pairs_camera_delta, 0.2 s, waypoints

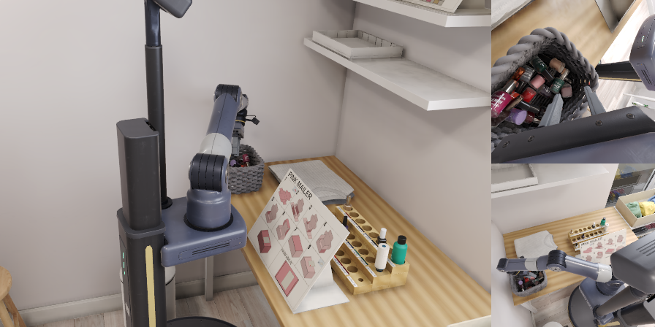R -43 -46 2100, -7 99 -12, -12 -13 -98, 44. Base. Camera 1034, 4 -90 -44

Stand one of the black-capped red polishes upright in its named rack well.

position x=-20 y=+29 z=+20 rotation rx=+1.2 ry=-10.6 rz=+1.2 grip=+1 | base forward=+0 left=+0 turn_left=+0.0
